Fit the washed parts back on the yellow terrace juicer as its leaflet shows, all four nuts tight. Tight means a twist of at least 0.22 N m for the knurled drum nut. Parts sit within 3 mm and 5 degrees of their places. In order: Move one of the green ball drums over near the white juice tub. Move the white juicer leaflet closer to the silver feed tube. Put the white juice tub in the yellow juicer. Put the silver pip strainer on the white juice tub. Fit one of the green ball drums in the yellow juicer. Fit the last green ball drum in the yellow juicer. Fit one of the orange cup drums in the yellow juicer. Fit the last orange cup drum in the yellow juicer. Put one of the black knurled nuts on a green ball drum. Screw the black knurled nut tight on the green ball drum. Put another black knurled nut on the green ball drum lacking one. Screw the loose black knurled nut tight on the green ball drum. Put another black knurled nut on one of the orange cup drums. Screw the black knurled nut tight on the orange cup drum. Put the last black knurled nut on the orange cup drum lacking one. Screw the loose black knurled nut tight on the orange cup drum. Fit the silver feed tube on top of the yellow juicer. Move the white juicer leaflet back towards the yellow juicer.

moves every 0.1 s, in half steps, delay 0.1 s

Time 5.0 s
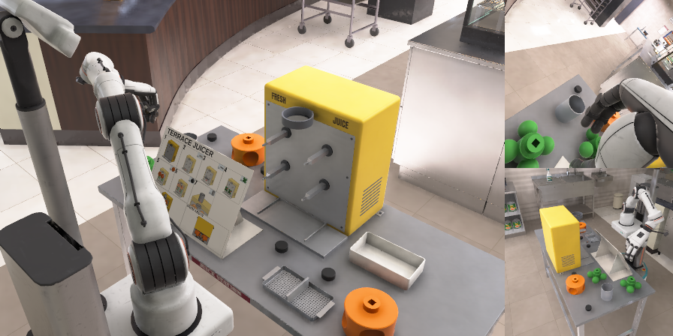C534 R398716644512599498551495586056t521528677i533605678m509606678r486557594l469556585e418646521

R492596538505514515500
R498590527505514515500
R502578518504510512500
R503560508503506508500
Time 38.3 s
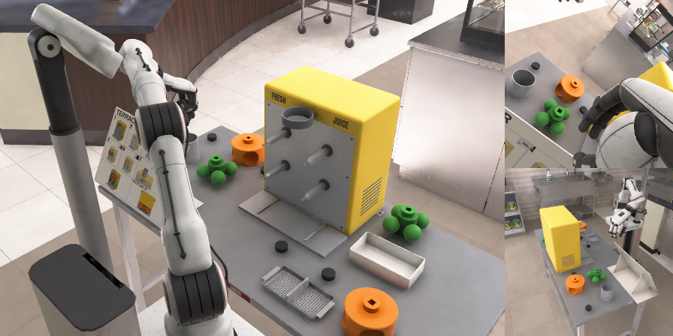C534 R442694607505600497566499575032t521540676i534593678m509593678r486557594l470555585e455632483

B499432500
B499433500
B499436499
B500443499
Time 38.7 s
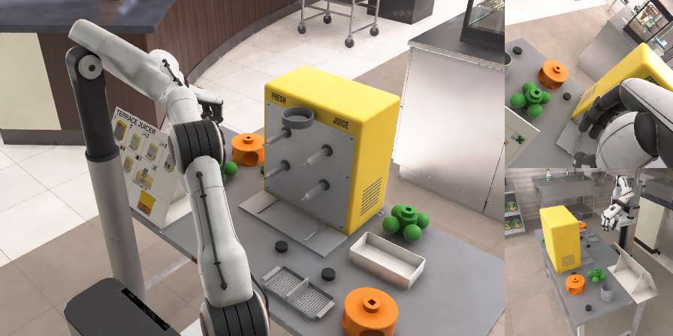C534 R462694587505600497566499575032t521540676i534593678m509593678r486557594l470555585e476632463

B500450500
B500459500
B499466500
B499477500
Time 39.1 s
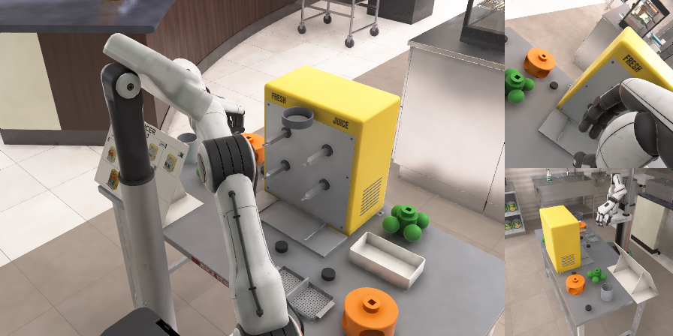C534 R476694574504600497566499575032t521540676i534593678m509593678r486557594l470555585e489632450

B500488500
hold
hold
hold
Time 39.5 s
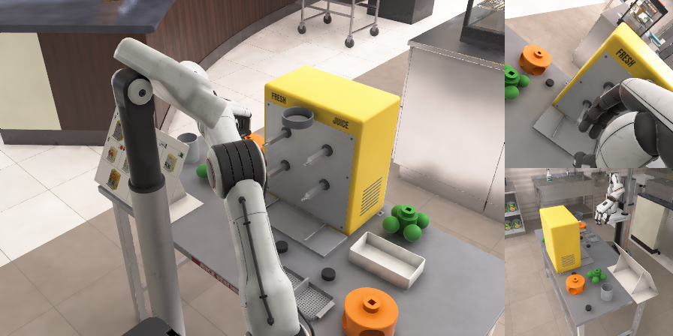C534 R478695572505600497566499575032t521540676i534593678m509593678r486557594l470555585e491632448

hold
hold
hold
hold
R526506482501500496500i499498500
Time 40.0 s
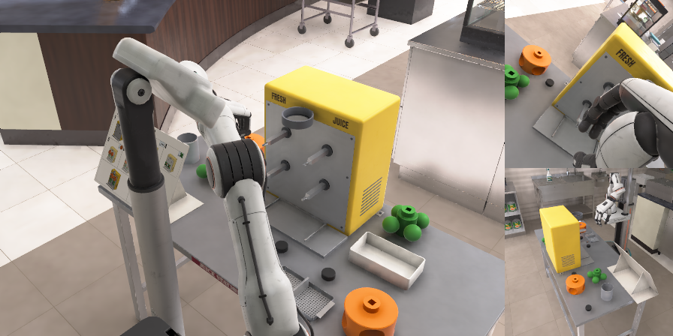C534 R478694572505600497566499575032t521540676i534593678m509593678r486557594l470555585e491632448

R553516467501500492500t501505499i499495499m500497499r500500498l500500499
R573526451502500490500t500501501i500498500m500498500r499500500l501500500
R579536440501500487500t500503499i500498499m500498499r500500499
R578540436501500487500t501510497i499495498m500495498r500501497l500501497
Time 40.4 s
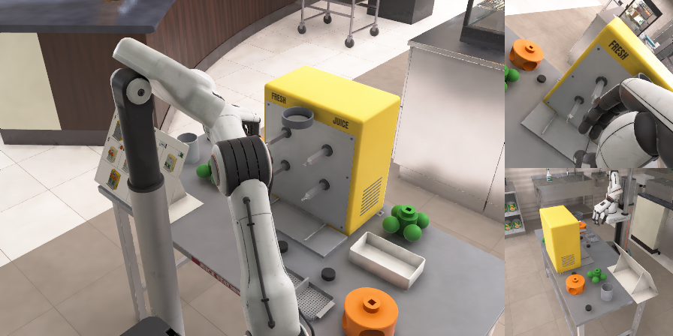C534 R490699565510599498566495575028t521542676i534590678m509591678r486557593l470555584e497623438

R579542434501500487500t500501500i500501500m500499500r500500501l500500501
R579544434501500487500m500501501r500500501l500500501
R578544436503502486500t499495502r500500502
R581544439503502486500
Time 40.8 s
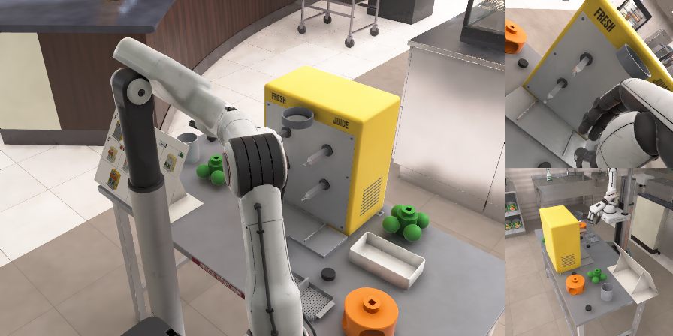C534 R508709551519598499565488575025t521544676i533590678m509590677r486557594l470555584e502617427

R582542444502502488500
R587544448502502488500
R592544450502502488500
R593540454504502491500
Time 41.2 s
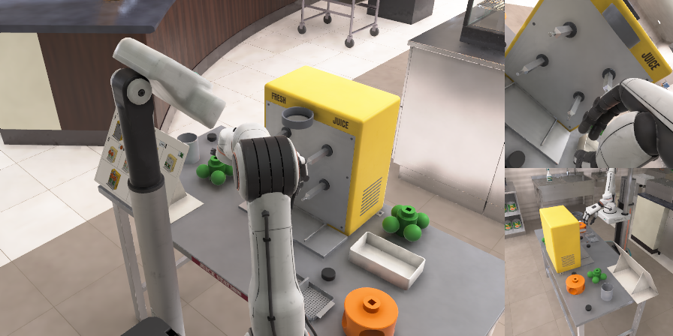C534 R527719540528596502564480574026t521543677i534590678m509591678r486557594l470555584e506614420

R593538459503502493500
R597538460502502494500
R596538462501502496500
R597540465501502496500
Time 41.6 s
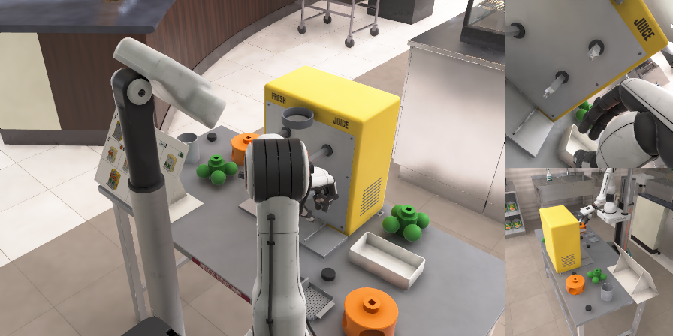C534 R548728532532595503564476573026t521543677i534590678m509591678r486557594l470555584e511613418

R596540468502502494500
R599542472
R599542478500502496500
R600548481
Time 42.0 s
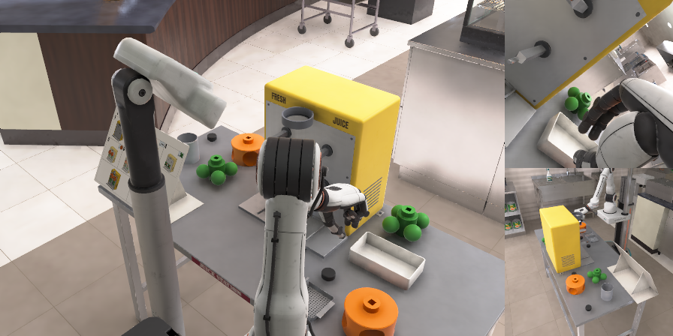C534 R569737526534594503564475572026t521543677i534590678m509591678r486557594l470555584e517615422

R594552483500500496500
R577556485
R556558489
R532552495501500498500
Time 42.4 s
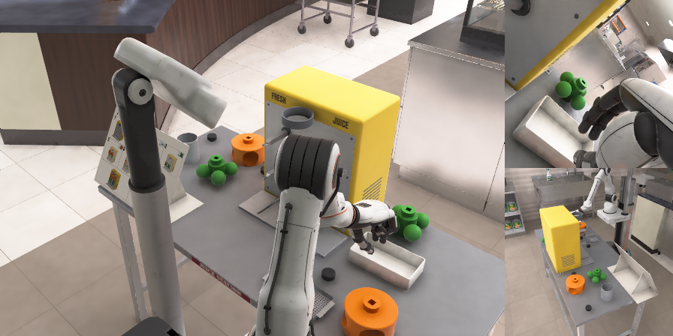C534 R587749522535594501564475573026t521543677i534590678m509591678r486557594l470555584e525619430

R516540498
R506520500
hold
hold
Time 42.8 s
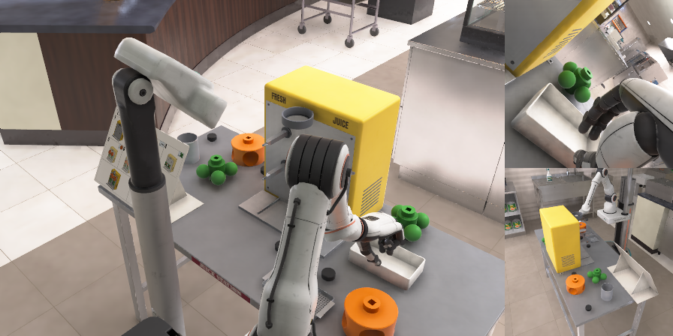C534 R591757522535594501564475573026t521543677i534590678m509591678r486557594l470555584e528622435

hold
hold
hold
R504518500
R506540502500498500500
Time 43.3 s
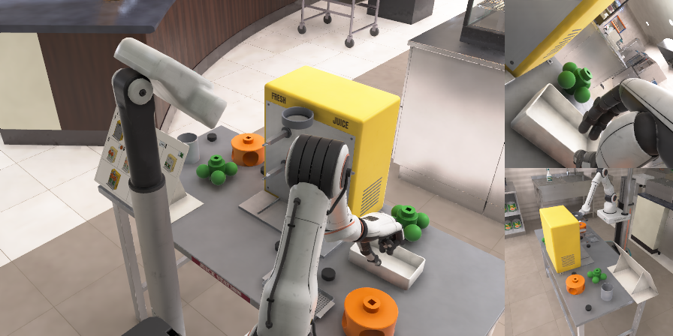C534 R591758522536593502564474573026t521543677i534590678m509591678r486557594l470555584e528623436

R506552502
R502550501
R501540498
R499530497
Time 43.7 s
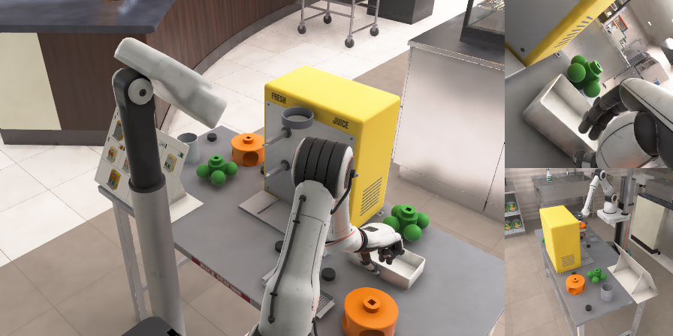C534 R592769523536593501563475573026t521543677i534590678m509591678r486557594l470555584e532629443

R499516497
hold
hold
hold
Rt500503500i500498500m500498500
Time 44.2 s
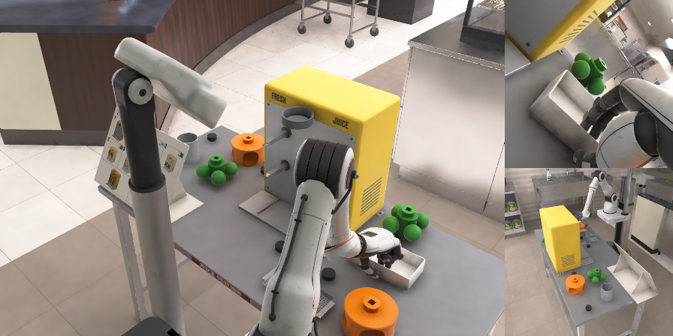C534 R592771523536593502563474573026t521543677i534590678m509591678r486557594l470555584e532630445

Rt500505500i500495500m500496500
Rt500505500m500496500
Rt500505500i500495500m500496500
Rt500504500i500495500m500496500
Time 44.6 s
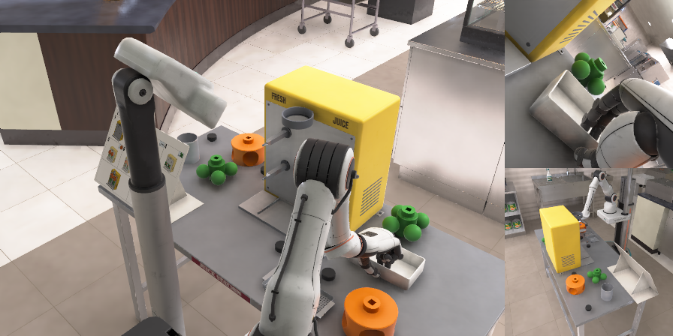C534 R592771523536593502563475573016t521548677i534585678m509586678r486557594l470555584e532630445

Rt500504500i500495500m500496500
Rt500504500i500495500m500496500
Rt500499500i500495500m500496500
R501498498i500495500m500495500
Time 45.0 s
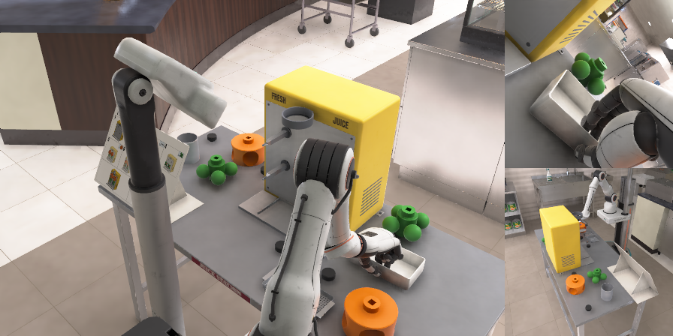C534 R592771523536593502563475573007t521552677i534578678m509581678r486557594l470555584e532630445

Rt500498500i500495500m500495500
Rm500495500
Rt500502500m499500500
Rt501512497i499495498m500497498r500500498l500500499
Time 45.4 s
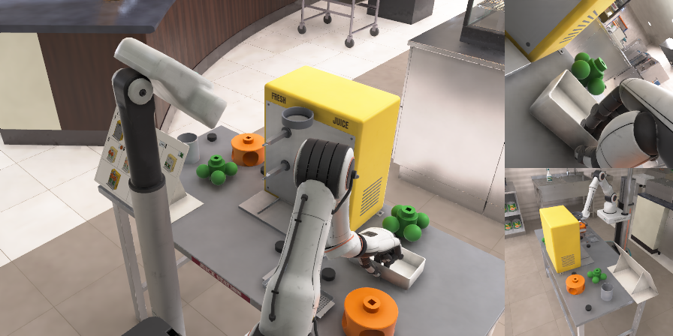C534 R592771523536593502563474573003t521550677i534574678m509576678r486557594l470555584e532630445

Rt502524492i497489496m499491495r500500496l501500496
Rt504535485i495483492m499484492r500500496l501501496
Rt504536484i495482491m499484491r500500496l501501496
Ri495481491m499483491r500500496l501501496
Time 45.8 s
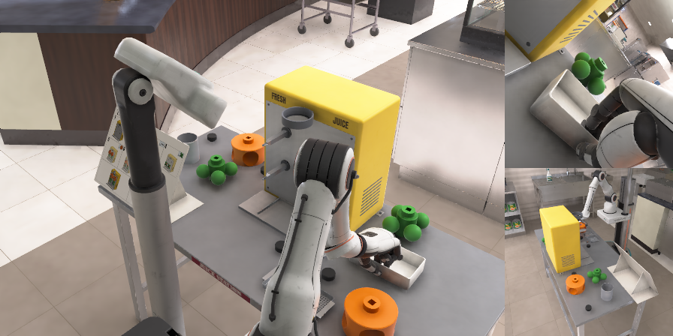C534 R592771523536593502563475573000t521555676i533572678m510575677r486557589l470556580e532630445

Rr500500496
Rr500501496l500501497
Rr500501496l500501497
hold
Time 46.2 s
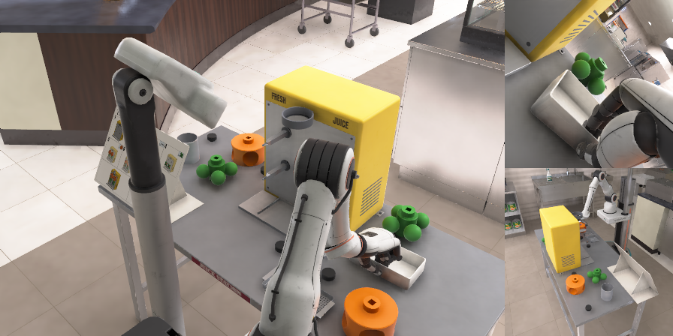C534 R592771523535593502563475573000t521555676i530573678m512574677r486558584l470558576e532630445

Rr499501497l500501497
R499496497
Rt506535484r499502498l500501498
R499496497
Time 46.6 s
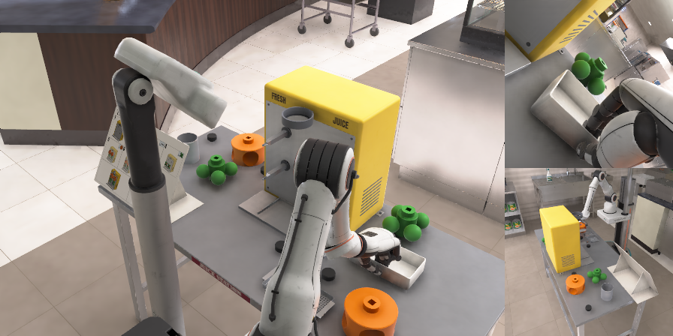C534 R592771523535593502563475573000t521555675i530573678m512574677r486559581l469559573e532630445

Rm495483490r500502498
hold
R501480498501500498500
R501450498m501484492
R495420496500504496500
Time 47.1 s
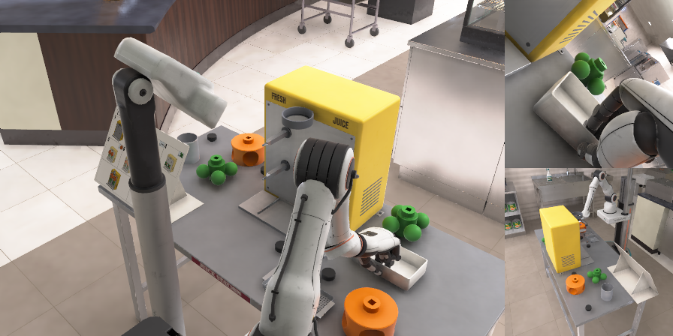C534 R592769523536593502563474573000t520556675i529573678m505574676r486561579l469559572e531627442

R488400491498508493500
R473398485496510494500
R455404476493514495500
R432426472490514498500
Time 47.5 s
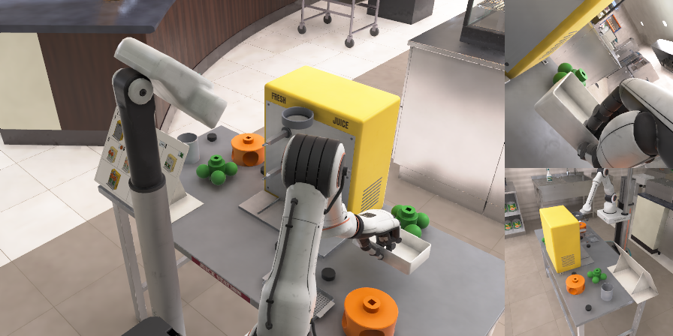C534 R589751521539592499565473571000t520556675i529573678m506574677r486561579l469559572e524620432

R412446468489510502500
R398466469489506502500t506534485
R393480476489504500500
R389490481490502498500
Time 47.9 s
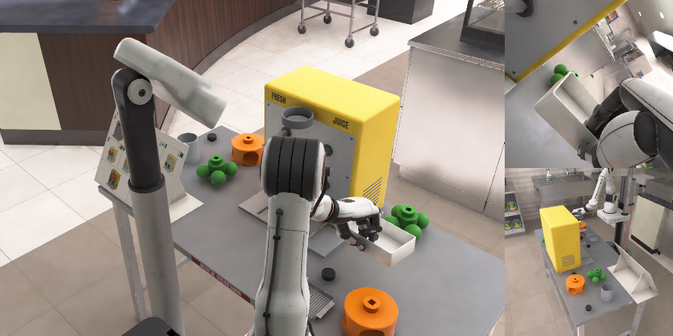C534 R569738514539591490571477567000t520556675i529573678m506574677r486561579l469559572e513614420

R390494485491500496500
R386496490493500495500
R387496499494502493500
R389498509496502494500t505534485
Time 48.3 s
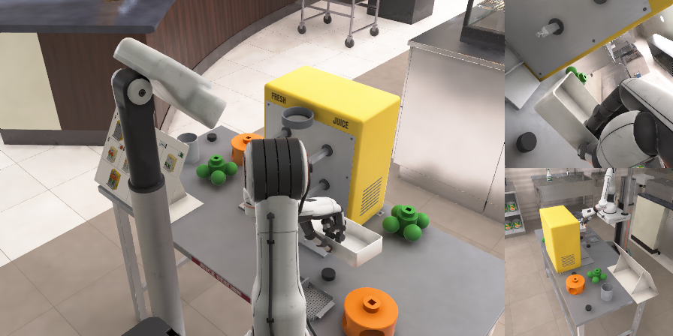C534 R545737512543589486570477568000t520556675i529573678m506574677r486561579l469559572e506614421

R388502519498502495500
R396506531500502496500
R403510546503502499500
R412514561505500504500
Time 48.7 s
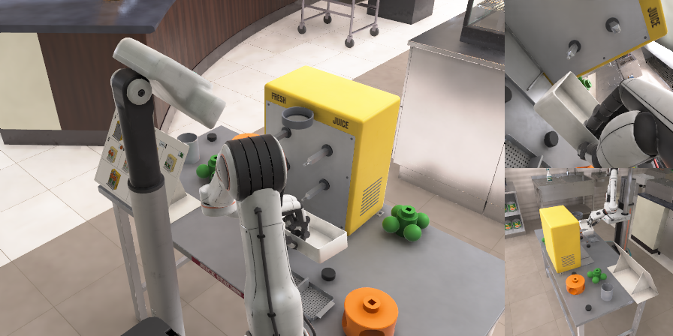C534 R521737517547587485570474567000t520556675i529573678m506574677r486561579l469559572e496619430

R424518574506498507500
R438522583507498509500t504534485m502484491
R450526590510496512500
R465528596512496513500
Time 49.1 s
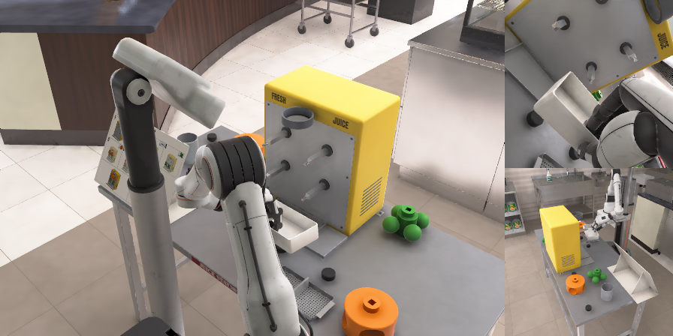C534 R505742534543590489570474566000t520556675i530573678m510574677r486561579l469559572e489628442

R484532597513496511500t503534485i499480491m496482489
R505542598512496509500
R529552591509496505500i497482492m495481488
R545556573i495487495m495480488
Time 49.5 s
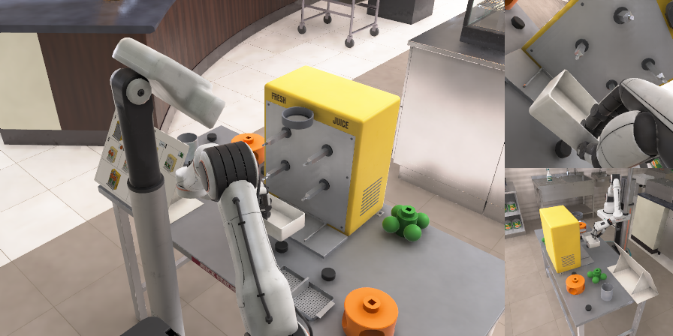C534 R503750555537593495571475566000t521555676i535571677m512575677r486561579l469559572e488639455

R547556557506498502500
R542550542i496485494m498481489
R530538529
R520524516t506533486i495485493m501482490
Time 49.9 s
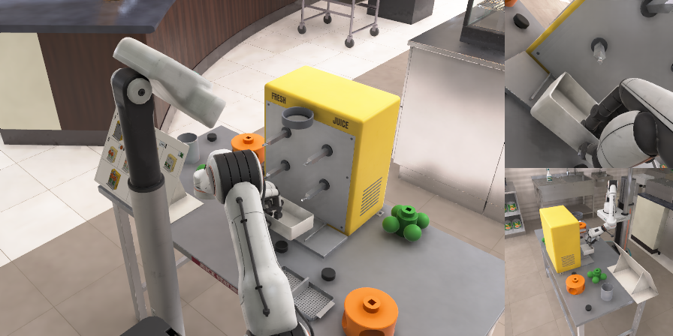C534 R512762567536593496571475566000t518556675i535572678m505575677r486561579l469559572e491648463

R509510505
hold
Rt507533486i495484493m499480489
hold
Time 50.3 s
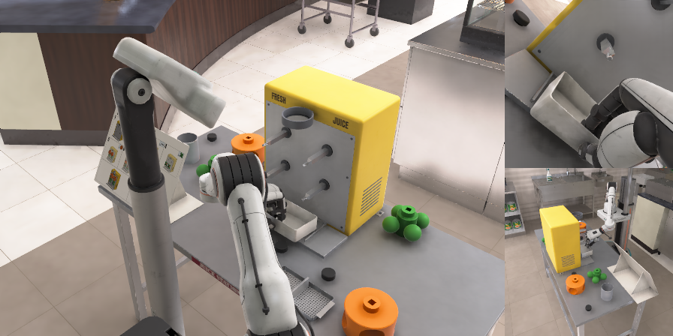C534 R513764568536593498571475566000t518556675i534573678m509575677r486561579l469559572e492649464

R501496498503500499500t508533486i496483492m501481489
R501496498505498498500i496481492m505486492
R501496498505496498500
R503498497505496498500
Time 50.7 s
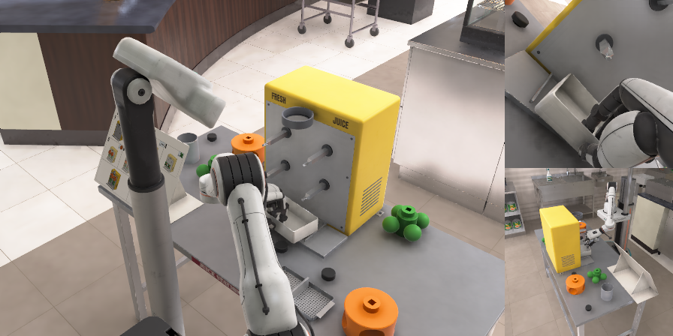C534 R513764568537593500570473566000t519556675i532574678m506574677r486561579l469559572e492649463

R505498498505496498500i497480491m499481489
R503500499505498498500
R504502501504498500500i496481491m496480488
R506504502503498499500i494484493m494479487
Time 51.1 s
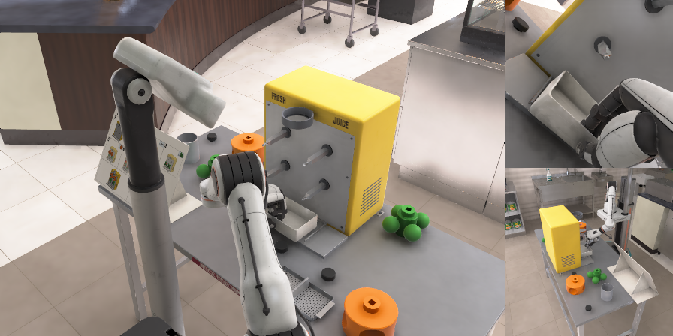C534 R514764569538593504568470567000t522556676i536572678m513575677r486561579l469559572e492648463

R507506503
R507508505503500499500
R507510505i494483492m498480488
R507510505
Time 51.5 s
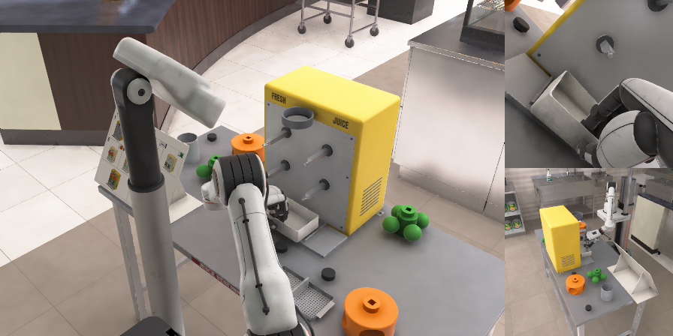C534 R516767570538592505567469567000t521556676i534573678m509575677r486561579l469559572e492650465

R506508502
Rt507533486i496481492m500481489
hold
hold
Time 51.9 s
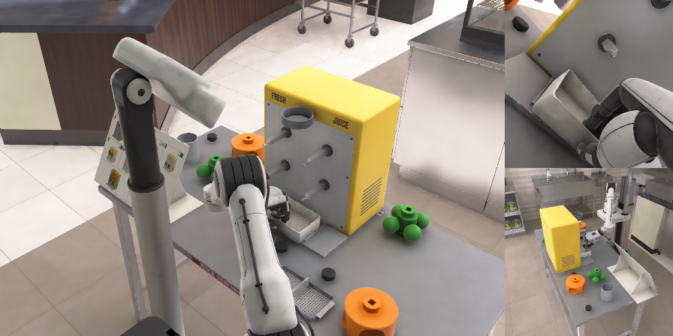C534 R516768571538592506567468567000t519556675i532573678m504575677r486561579l469559572e493651465

R504500500496498499500i497481491m504484491
R507500503494498500500
R507502503491498501500
R507502503491496501500t505533485i494483492m500482489
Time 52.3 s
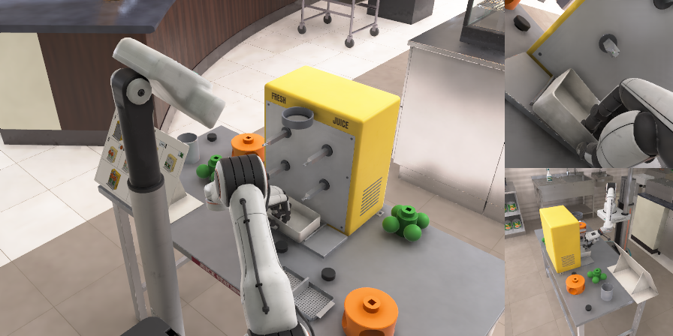C534 R517768572538593503567470569000t521555676i535572678m508574677r486561579l469559572e493651466

R510502506494498500500
R513502509
R513504509
R513504509
